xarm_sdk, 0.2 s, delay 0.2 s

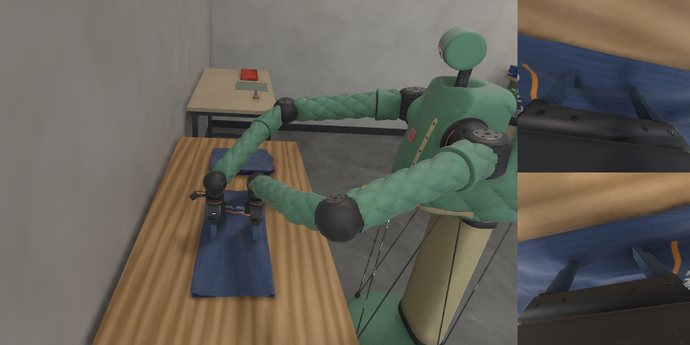R 904 27 35, 1 0 -100, -1 -100 0, 100. L 742 28 35, 0 0 -100, 2 100 0, 99. Base. Camera 835 1176 910, -7 -88 -47, -100 5 6
right.set_servo_cartesian([903.7, 26.8, 35.1, 179.8, -0.3, -0.4])
right.set_gripper_position(774)
left.set_servo_cartesian([741.7, 28.1, 35.5, -179.9, 0.0, 179.1])
left.set_gripper_position(769)
base.move(0.0, 0.0, 0.0)

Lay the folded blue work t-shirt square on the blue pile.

right.set_servo_cartesian([903.7, 27.2, 24.4, 179.8, -0.3, -0.4])
left.set_servo_cartesian([741.5, 27.9, 24.6, -180.0, 0.1, 179.2])
